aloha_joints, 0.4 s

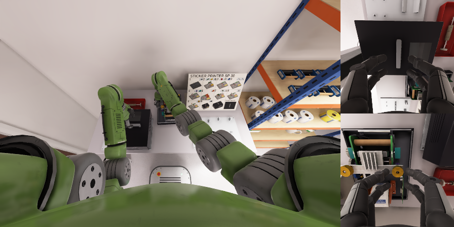R joints -27 41 9 46 141 117 73, 589 61 114, 0 0 -100, -8 100 0, 32, tips 18 -24 147, 18 24 147, -18 24 147, -18 -24 147. L joints 10 -38 82 71 116 152 -73, 408 253 197, 0 0 -100, 100 0 0, 46, tips 18 31 147, 18 -31 147, -18 -31 146, -18 31 147. Torso joints 847. Base. Head 0 60. Camera 100 2 827, 50 0 -87, 0 -100 0
[0.167, -0.670, 1.429, 1.243, 2.028, 2.659, -1.276, 0.36, 0.018, 0.031, 0.147, 0.018, -0.031, 0.147, -0.018, -0.031, 0.146, -0.018, 0.031, 0.147, -0.472, 0.711, 0.154, 0.799, 2.453, 2.042, 1.277, 0.25, 0.018, -0.024, 0.147, 0.018, 0.024, 0.147, -0.018, 0.024, 0.147, -0.018, -0.024, 0.147, 0.847, 0.000, 0.000, 0.000, 0.002, 1.048]

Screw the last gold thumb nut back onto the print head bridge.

[0.167, -0.671, 1.430, 1.243, 2.028, 2.659, -1.276, 0.37, 0.018, 0.030, 0.147, 0.018, -0.031, 0.146, -0.018, -0.032, 0.146, -0.018, 0.032, 0.147, -0.483, 0.712, 0.171, 0.771, 2.461, 2.028, 0.976, 0.25, 0.019, -0.024, 0.147, 0.018, 0.024, 0.147, -0.018, 0.024, 0.147, -0.018, -0.024, 0.147, 0.848, 0.000, 0.000, 0.000, 0.001, 1.048]
